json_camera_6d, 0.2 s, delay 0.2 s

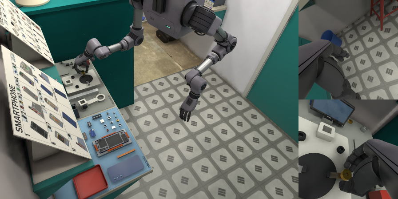R -458 -194 1459, -4 67 74, -99 4 -10, 30, tips 15 25 125, 23 70 125, 5 69 125, -12 42 57, -27 38 53. L 250 74 1356, 26 53 81, 74 -64 18, 96, tips 15 12 123, 26 -105 124, 5 -106 125, -16 -106 122, -40 -102 103. Base. Camera 1857, 5 -68 -73
{"right": {"position": [-0.458, -0.194, 1.459], "rotation": [0.097, 0.739, -0.666, -0.994, 0.042, -0.097], "gripper": 0.030, "thumb": [0.015, 0.025, 0.125], "index": [0.023, 0.070, 0.125], "middle": [0.005, 0.069, 0.125], "ring": [-0.012, 0.042, 0.057], "little": [-0.027, 0.038, 0.053]}, "left": {"position": [0.250, 0.074, 1.356], "rotation": [-0.615, -0.551, 0.563, 0.743, -0.644, 0.181], "gripper": 0.096, "thumb": [0.015, 0.012, 0.123], "index": [0.026, -0.105, 0.124], "middle": [0.005, -0.106, 0.125], "ring": [-0.016, -0.106, 0.122], "little": [-0.040, -0.102, 0.103]}, "base": [0.000, 0.000, 0.000]}

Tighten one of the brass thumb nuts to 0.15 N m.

{"right": {"position": [-0.458, -0.195, 1.460], "rotation": [0.823, 0.439, -0.360, -0.566, 0.587, -0.579], "gripper": 0.030, "thumb": [0.015, 0.025, 0.125], "index": [0.022, 0.070, 0.125], "middle": [0.005, 0.069, 0.125], "ring": [-0.012, 0.041, 0.065], "little": [-0.027, 0.038, 0.058]}, "left": {"position": [0.249, 0.074, 1.356], "rotation": [-0.615, -0.551, 0.565, 0.743, -0.644, 0.182], "gripper": 0.096, "thumb": [0.015, 0.012, 0.123], "index": [0.026, -0.105, 0.124], "middle": [0.005, -0.106, 0.125], "ring": [-0.016, -0.106, 0.122], "little": [-0.040, -0.102, 0.103]}, "base": [0.000, 0.000, 0.000]}
